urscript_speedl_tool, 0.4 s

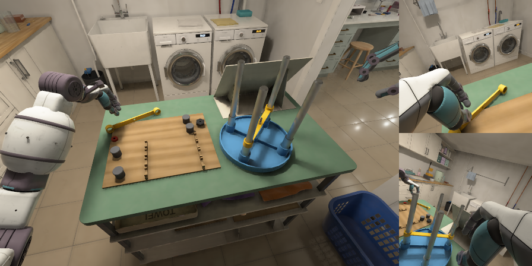R 490 266 452, -37 92 15, -49 -33 81, 41, tips 21 27 153, 30 88 155, 6 89 154. L -364 495 621, 27 96 11, 26 4 -97, 7, tips 21 -45 153, 30 -72 154, 6 -73 154. Base. Head 6 46. Camera 618, 0 72 70, 100 0 0

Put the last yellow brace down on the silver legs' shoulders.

speedl(in_tool([0.000, 0.000, 0.000, 0.00, 0.00, 0.00]), a=5) # right
rq_move(168) # right
set_thumb([0.000, 0.000, 0.000]) # right
set_index([0.000, 0.000, 0.000]) # right
set_middle([0.000, 0.000, 0.000]) # right
speedl(in_tool([0.013, -0.017, 0.023, -0.02, -0.05, -0.14]), a=5) # left
rq_move(224) # left
set_thumb([0.000, 0.009, 0.000]) # left
set_index([0.000, -0.008, 0.000]) # left
set_middle([0.000, -0.008, 0.000]) # left
set_base([0.000, 0.000, 0.000])
set_head([0.00, 0.00])
